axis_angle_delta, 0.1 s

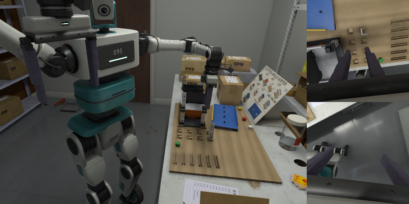R 371 -347 489, 0 0 -100, 0 -100 0, 128. L 429 327 209, -1 -1 -100, 53 -85 0, 38. Base. Camera 833 -583 684, -58 69 -44, 77 64 1

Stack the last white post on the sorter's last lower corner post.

right position: 0.0 0.0 0.0
left position: 3.2 -0.3 -3.4; rotation: 0.45 -0.90 -0.02 0.7
